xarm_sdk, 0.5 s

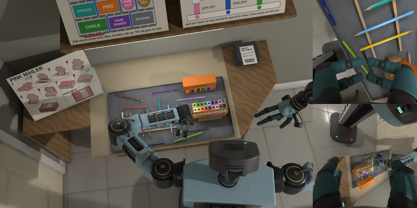R 320 -188 374, -23 55 -80, -12 80 59, 112, tips 19 -66 131, 19 66 131, -19 66 131, -19 -66 131. L 378 177 78, 3 2 -100, 98 -20 3, 5, tips 18 11 107, 19 -10 107, -19 -10 107, -19 10 107. Base. Camera -169 115 1729, 38 12 -92, 6 -99 -10
right.set_servo_cartesian([319.5, -187.9, 373.6, 143.8, -6.5, -166.5])
right.set_gripper_position(850)
right.move_thumb(18.6, -66.0, 131.1)
right.move_index(18.6, 65.8, 131.2)
right.move_middle(-18.6, 65.8, 131.2)
right.move_ring(-18.6, -65.9, 131.1)
left.set_servo_cartesian([378.4, 176.8, 78.2, 178.5, -1.4, 78.6])
left.set_gripper_position(36)
left.move_thumb(18.5, 10.6, 107.4)
left.move_index(18.6, -10.3, 107.0)
left.move_middle(-18.6, -10.4, 107.1)
left.move_ring(-18.6, 10.1, 107.1)
base.move(0.0, 0.0, 0.0)

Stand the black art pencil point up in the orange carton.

right.set_servo_cartesian([319.6, -188.0, 373.6, 143.8, -6.5, -166.5])
right.move_thumb(18.6, -65.8, 131.2)
right.move_index(18.6, 65.7, 131.2)
right.move_middle(-18.6, 65.7, 131.2)
right.move_ring(-18.6, -65.7, 131.2)
left.set_servo_cartesian([378.8, 160.0, 25.8, 180.3, -0.2, 100.2])
left.set_gripper_position(57)
left.move_thumb(18.5, 11.6, 108.5)
left.move_index(18.6, -12.0, 108.7)
left.move_middle(-18.6, -12.0, 108.8)
left.move_ring(-18.6, 11.7, 108.8)
base.move(0.0, -0.1, 0.0)
